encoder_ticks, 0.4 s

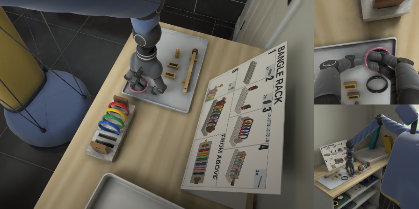R joints 103 18 -127 101 -56 5 -1, 735 -47 9, 0 0 -100, -99 14 0, 7, tips 0 -15 158, 15 15 160, -15 14 160. Torso joints 706. Base. Camera 900 -469 678, -13 48 -86, 93 36 6
3216,2251,600,3199,1416,2109,2039,7,0,-15,158,15,15,160,-15,14,160,706,0,0,2048

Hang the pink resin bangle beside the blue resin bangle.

3224,2253,605,3205,1410,2114,2042,3,0,-14,157,15,13,159,-15,12,159,706,0,0,2048
